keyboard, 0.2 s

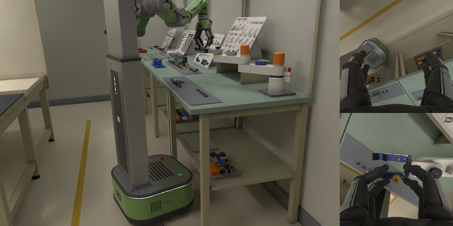R 206 170 1893, 5 100 6, 78 0 -62, 31, tips 18 -23 146, 18 23 147, -18 24 147, -18 -24 146. L -391 204 2209, 0 100 0, 27 0 96, 126, tips 18 74 147, 18 -74 147, -18 -74 147, -18 74 147. Base. Camera 1196, -1 30 95, 100 4 0

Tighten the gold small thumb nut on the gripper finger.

R> a3 f3 w2 q10
